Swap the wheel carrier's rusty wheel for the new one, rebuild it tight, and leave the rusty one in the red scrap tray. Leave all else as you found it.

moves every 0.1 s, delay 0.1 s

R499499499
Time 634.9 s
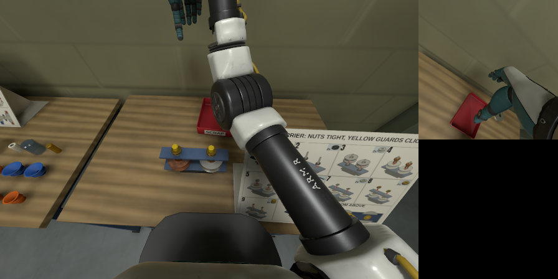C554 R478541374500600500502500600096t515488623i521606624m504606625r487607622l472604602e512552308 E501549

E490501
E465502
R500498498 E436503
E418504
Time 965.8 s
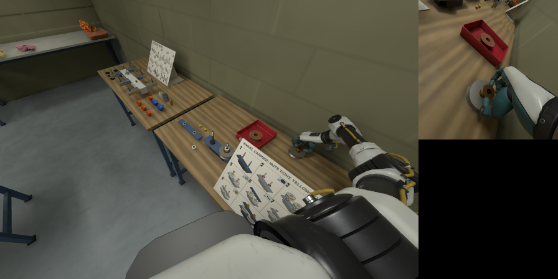C550 R622667371500600500431500573018t517524607i517569608m506545563r490543556l478542551e603588291 E478550

R498501498
R498501498
R498500498
R499500498
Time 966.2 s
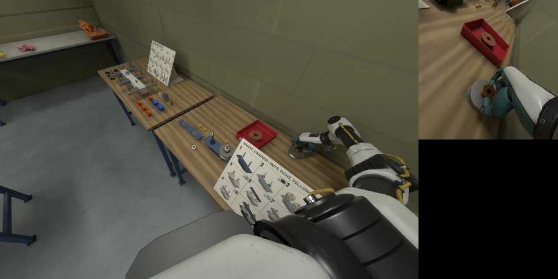C550 R622668371500600500431500573018t517524607i517569608m506545563r490543556l478542551e602589292 E478550

R498500498
R498500498
R498500498
R498500498
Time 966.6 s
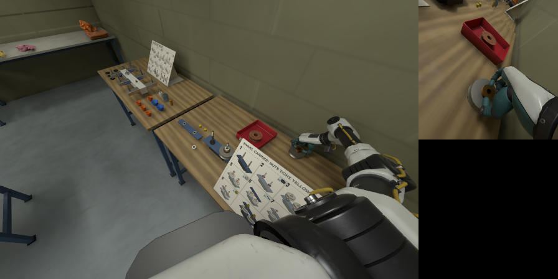C550 R622669371500600500431500573018t517524607i517569608m506545563r490543556l478542551e601590292 E478550

R498501498
R498500498
R498500498
R498500498
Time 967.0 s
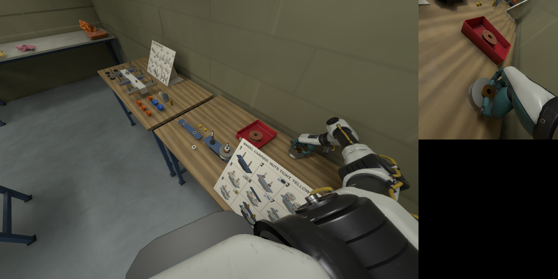C550 R622671371500600500431500572018t517524607i517569608m506545563r490543556l478542551e600591293 E478550

R497501498
R497501498
R497497498
hold
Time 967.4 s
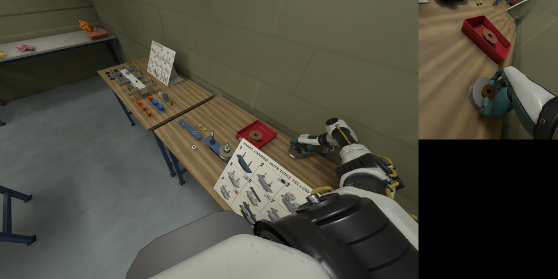C550 R622672371500600500431500573018t517524607i518568607m506545563r490543556l478542551e599592295 E478550

R498497498
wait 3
Rt499503499
Rt500501500i500498499
Rt500499500i500501500
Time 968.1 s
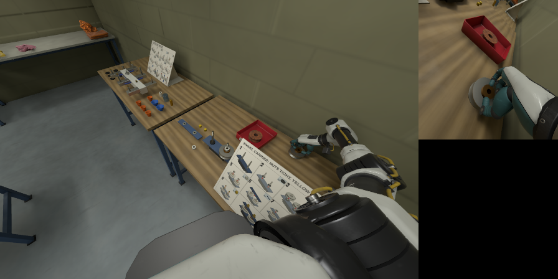C550 R622672371500600500431500573018t517524607i518568608m506545563r490543556l478542551e599592294 E478550

Rt500497500i500503500
Rt500495500i500505500
Rt498493500i499507500m500499504r500498504l500499503
Rt499496500m500498507r500499504
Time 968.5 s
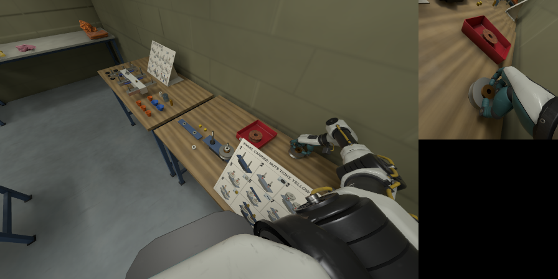C550 R622672371500600500431500573023t517521607i517572608m506545563r490543556l478542551e599592294 E478550

Ri499504500m500498507r500498507l501498506
Ri499502500m500500506l500499503
Rt500501500m500501505r500500503
Rr500500502l500500502
